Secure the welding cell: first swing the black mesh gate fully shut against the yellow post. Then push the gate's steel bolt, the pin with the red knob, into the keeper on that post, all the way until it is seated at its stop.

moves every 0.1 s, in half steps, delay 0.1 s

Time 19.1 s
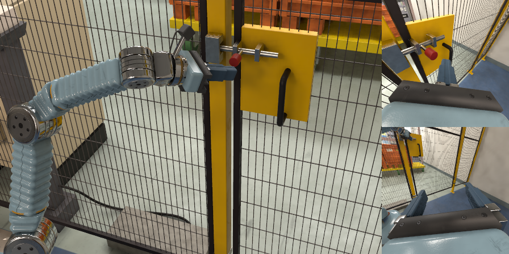C535 R406662311587507549549473417094e298663339 L518629481587533537534515407000e400651476

L412504423486494514540
L418504434488494514540
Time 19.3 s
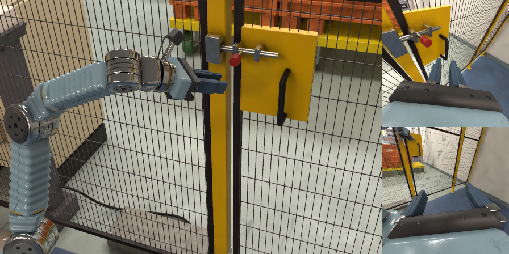C535 R406662311587507549549473417094e298663339 L510630472584539538536512408029e398650476

L435502450492496510540
L457502467494498508536e488496492
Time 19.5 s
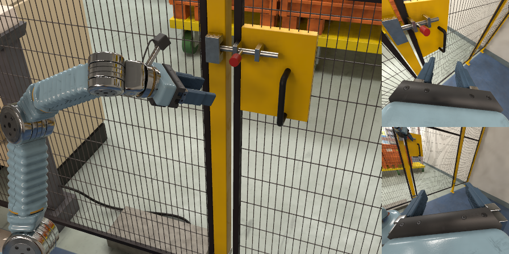C535 R406662311587507549549473417094e298663339 L502631465581544538537510408058e396650475

L477500483e492498492
Le498500496
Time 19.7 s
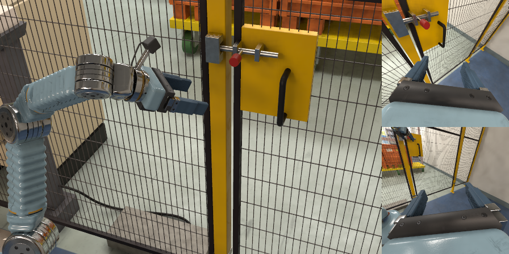C535 R406662311587507549549473417094e298663339 L497631462580547538538510408087e395650475

hold
L498498502
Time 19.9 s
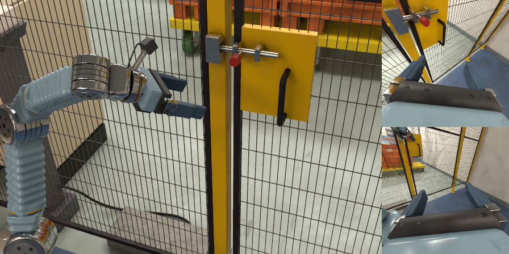C535 R406662311587507549549473417094e298663339 L496631461580548537538509408094e395649474

hold
hold
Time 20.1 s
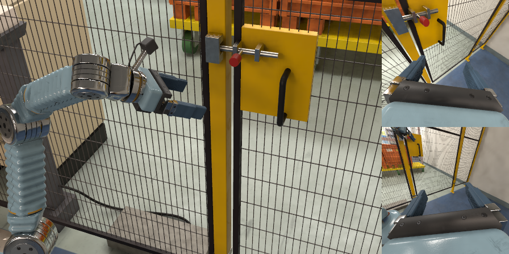C535 R406662311587507549549473417094e298663339 L496631461579548537538509408094e395649474

hold
hold
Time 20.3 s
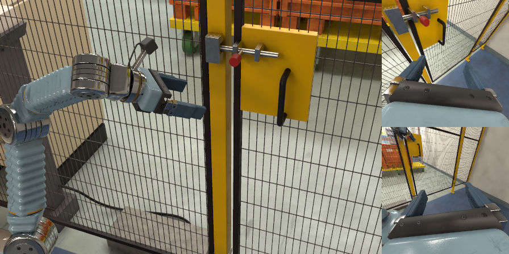C535 R406662311587507549549473417094e298663339 L496631461579548537538509408094e395649474

hold
hold
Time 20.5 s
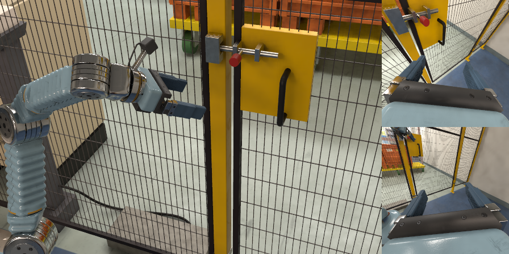C535 R406662311587507549549473417094e298663339 L496631461579548537538509408094e395649474

hold
hold
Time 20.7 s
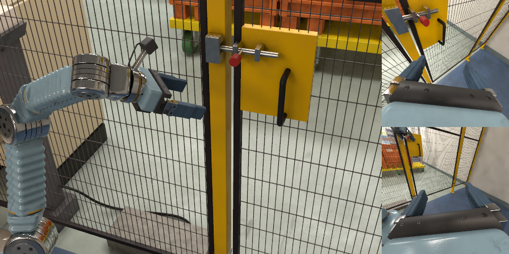C535 R406662311587507549549473417094e298663339 L496631461579548537538509408094e395649474

done
